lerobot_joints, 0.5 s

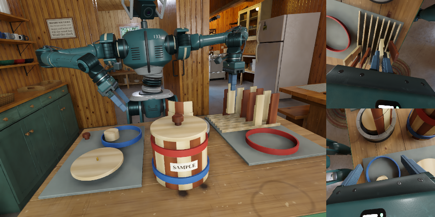R joints 86 53 -94 107 -72 58 137, 441 -118 171, -1 55 -84, 100 1 0, 110. L joints 113 80 -117 116 92 -84 -53, 377 376 177, 0 0 -100, -100 -4 0, 8. Torso joints 479. Base. Camera 1155 -17 372, -95 7 -32, 10 99 -8
{"right_j1.pos": 86.0, "right_j2.pos": 52.7, "right_j3.pos": -93.8, "right_j4.pos": 106.9, "right_j5.pos": -72.2, "right_j6.pos": 58.2, "right_j7.pos": 136.8, "right_grip.pos": 100, "left_j1.pos": 113.0, "left_j2.pos": 79.7, "left_j3.pos": -117.0, "left_j4.pos": 115.7, "left_j5.pos": 91.8, "left_j6.pos": -84.2, "left_j7.pos": -52.6, "left_grip.pos": 7, "t1.pos": 478.9, "forward.pos": 0.0, "left.pos": 0.0, "turn_left.pos": 0.0}

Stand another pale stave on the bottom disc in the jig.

{"right_j1.pos": 86.2, "right_j2.pos": 52.7, "right_j3.pos": -93.7, "right_j4.pos": 107.0, "right_j5.pos": -72.1, "right_j6.pos": 58.4, "right_j7.pos": 136.9, "right_grip.pos": 100, "left_j1.pos": 115.8, "left_j2.pos": 69.0, "left_j3.pos": -116.9, "left_j4.pos": 121.3, "left_j5.pos": 96.2, "left_j6.pos": -83.1, "left_j7.pos": -19.9, "left_grip.pos": 0, "t1.pos": 476.4, "forward.pos": 0.0, "left.pos": -0.2, "turn_left.pos": 0.0}
